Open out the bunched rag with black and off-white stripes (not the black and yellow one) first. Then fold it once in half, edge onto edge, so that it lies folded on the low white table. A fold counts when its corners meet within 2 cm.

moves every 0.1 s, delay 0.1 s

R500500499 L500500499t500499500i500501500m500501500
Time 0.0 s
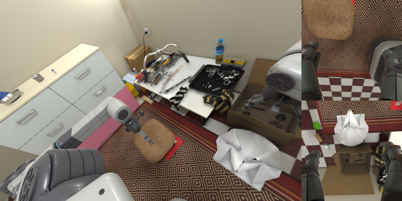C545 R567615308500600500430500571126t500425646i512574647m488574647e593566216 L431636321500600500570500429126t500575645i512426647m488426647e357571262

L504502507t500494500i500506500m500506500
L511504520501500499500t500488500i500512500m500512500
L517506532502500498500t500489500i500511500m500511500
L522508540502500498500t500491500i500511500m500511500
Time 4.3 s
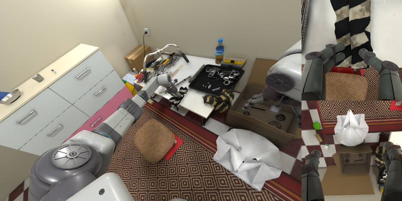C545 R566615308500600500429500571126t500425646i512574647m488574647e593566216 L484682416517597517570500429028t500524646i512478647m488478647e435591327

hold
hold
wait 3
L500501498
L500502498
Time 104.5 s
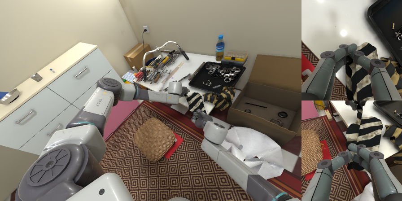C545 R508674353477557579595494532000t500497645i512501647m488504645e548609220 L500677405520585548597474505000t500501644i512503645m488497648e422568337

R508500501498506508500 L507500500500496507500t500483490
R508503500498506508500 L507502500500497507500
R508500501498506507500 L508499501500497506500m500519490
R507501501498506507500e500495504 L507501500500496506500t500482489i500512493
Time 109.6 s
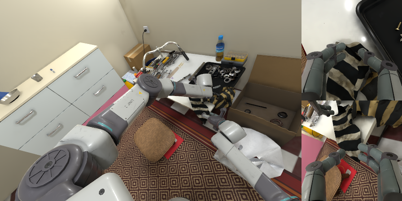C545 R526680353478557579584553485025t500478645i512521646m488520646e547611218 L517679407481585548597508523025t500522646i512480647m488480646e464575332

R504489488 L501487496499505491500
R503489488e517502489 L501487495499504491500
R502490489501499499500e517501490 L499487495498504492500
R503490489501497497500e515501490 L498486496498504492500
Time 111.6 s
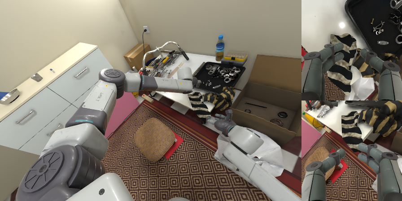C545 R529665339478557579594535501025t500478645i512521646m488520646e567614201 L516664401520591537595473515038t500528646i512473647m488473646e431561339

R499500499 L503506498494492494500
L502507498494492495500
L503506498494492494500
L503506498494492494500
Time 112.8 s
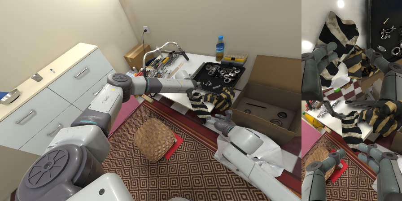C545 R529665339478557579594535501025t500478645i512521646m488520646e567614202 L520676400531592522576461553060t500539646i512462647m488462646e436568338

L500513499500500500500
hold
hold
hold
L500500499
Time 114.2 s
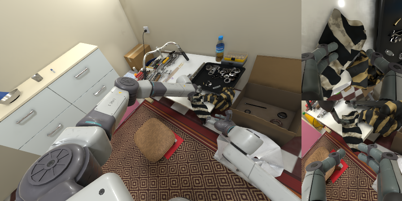C545 R529666339478557579594535501025t500478645i512521646m488520646e567615202 L520684400531592522576462553058t500539646i512464646m488464646e441574337

L499503499i500496501
L494503503500500499500m500497502
L488503508500499499500
L483503512501497499500i500495501m500496501
L482503513501495499500m500495501
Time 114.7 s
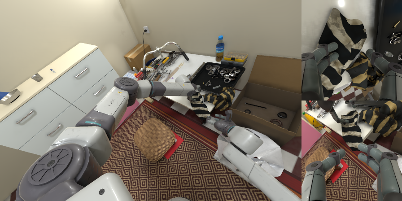C545 R529665339478557579594535501025t500478645i512521646m488520646e567614202 L518684402532592522575461553057t500539646i512464646m488465647e440574337

L483503513500494500500m500494501
L484503512500493500500i500494501
L485504511501492500500m500493500
R500500499 L485504510501493500500i500494500
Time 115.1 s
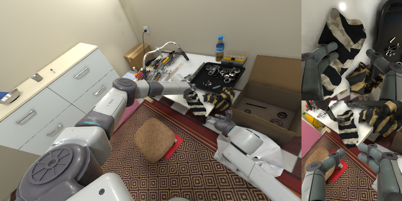C545 R529665339478557579594535501025t500478645i512521646m488520646e567614202 L512683408530592525570461560058t500539646i512463647m488464647e438574337

L486504509500493500500
L486504509500492500500m500494500
L487503508500492500500
L487503507501493500500
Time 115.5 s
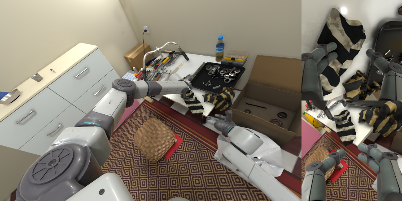C545 R529665339478557579594535501025t500478645i512521646m488520646e567615202 L506683412527592528563461567060t500539646i512462646m488462646e437574337

L488503507501492500500
L489503507501492500500i500496501
L490503507501493500500
L490503506500493500500m500497501
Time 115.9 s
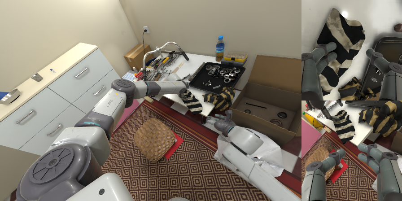C545 R529665339478557579594535501025t500478645i512521646m488520646e567614202 L502683416524592531555461574061t500539646i512461646m488460646e436575337

L490503505500492500500i500497501
L490503505501492500500m500498501
L490503506501492500500
L490504506500492500500i500498501m500499501
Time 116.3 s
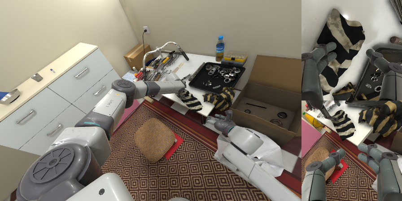C545 R529665339478557579594535501025t500478645i512521646m488520646e567614202 L498683419520592533546461580061t500539646i512461647m488460647e436575337

L491503504500493500500
L491503504501493501500
L491503505501492501500m500499500
L491504504501492500500i500497500
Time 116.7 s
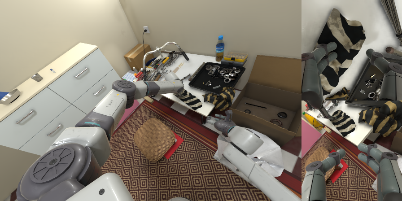C545 R529665339478557579594535501025t500478645i512521646m488520646e567614202 L495683422516592535537461584060t500539646i512462647m488461647e437576336

L491504504501493500500
L492503504500494500500i500497500
L495503502500496500500
hold
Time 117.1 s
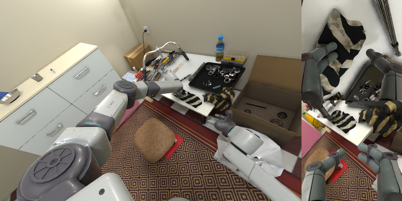C545 R530665339478557579594535501025t500478645i512521646m488520646e567615202 L492683424513592537528461588060t500539646i512462647m488462647e438577336

hold
L499490498
L498478497m500498500
L495466495502502500500i500499500m500500499
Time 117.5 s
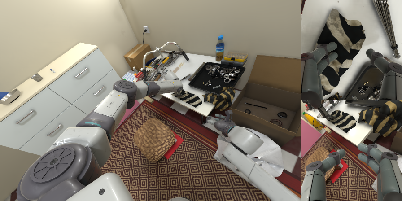C545 R529666339478557579594535501025t500478645i512521646m488520646e567615202 L491682424512592537527462588061t500539646i512461647m488461647e436576336

L492462489502504500500i500502500m500501500
L489460484501506500500m500501500
L488461482501507499500
L487460482501507499500
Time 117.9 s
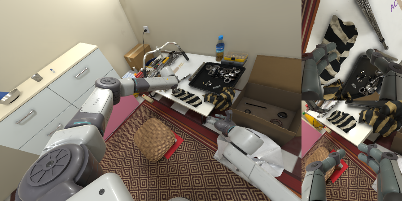C545 R529665339478556579594535501025t500478645i512521646m488520646e567614201 L488666420514591538532460586061t500539646i512461647m488461647e421566337

L488462482501507500500
L490468485501506500500
L492476488501505500500
L496487493
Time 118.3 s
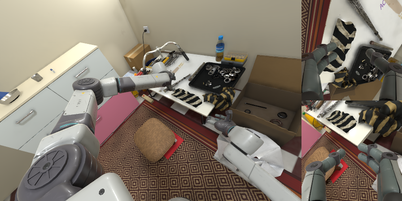C545 R530665339478557579594535501025t500478645i512521646m488520646e567614201 L483650413518590539540457581060t500539646i512461647m488461647e405558333

hold
hold
L500500499
hold
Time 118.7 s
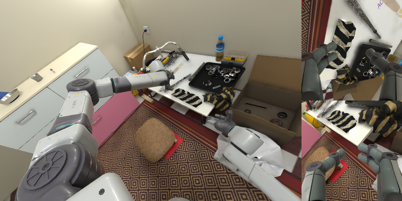C545 R529665339478557579594535501025t500478645i512521646m488520646e567614201 L482647411519590538542457580060t500539646i512461647m488461647e402557332

hold
hold
hold
hold
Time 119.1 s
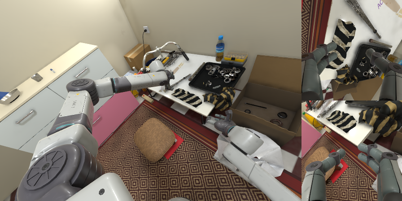C545 R529665339478557579594535501025t500478645i512521646m488520646e567614201 L482646411519590538542457580060t500539646i512461647m488461647e402556332

hold
hold
hold
hold
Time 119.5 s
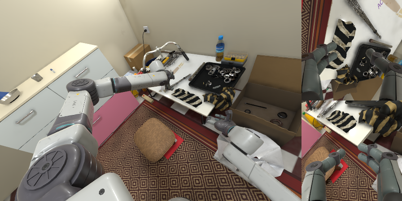C545 R529665339478557579594535501025t500478645i512521646m488520646e567614201 L482647411519590538542457580060t500539646i512461647m488461647e402556332

done
